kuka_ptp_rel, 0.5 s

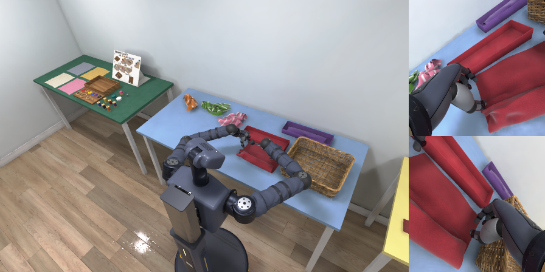R joints 90 33 -94 95 54 -77 61, 619 -134 61, -2 -18 -98, 100 6 -3, 7, tips 15 31 124, 15 63 125, 6 44 74, -10 40 66, -22 39 60. L joints 68 28 -63 90 47 -76 54, 638 76 60, -3 -16 -99, -100 7 2, 32, tips 15 -14 124, 15 -79 126, 7 -43 74, -10 -40 66, -21 -39 60. Torso joints 579. Base. Camera -466 -513 1336, 55 48 -69, 58 -81 -10

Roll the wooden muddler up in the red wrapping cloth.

R: PTP_REL {A1 -0.67, A2 -2.16, A3 -1.46, A4 -6.13, A5 -1.42, A6 0.61, A7 1.91}
R: GRIP(29.4)
R: SET_thumb({thumb_x 0.1, thumb_y -14.8, thumb_z 0.0})
R: SET_index({index_x 0.4, index_y 14.5, index_z 0.0})
L: PTP_REL {A1 -0.07, A2 -2.56, A3 -0.01, A4 -6.71, A5 0.25, A6 3.55, A7 -3.03}
L: GRIP(28.2)
L: SET_thumb({thumb_x 0.4, thumb_y -1.8, thumb_z 0.1})
L: SET_index({index_x 0.0, index_y 2.3, index_z 0.3})
L: SET_middle({middle_x 0.0, middle_y 0.0, middle_z 0.7})
L: SET_ring({ring_x 0.0, ring_y 0.0, ring_z 0.9})
L: SET_little({little_x 0.8, little_y 0.0, little_z -0.2})
SET_torso({t1 1.3})
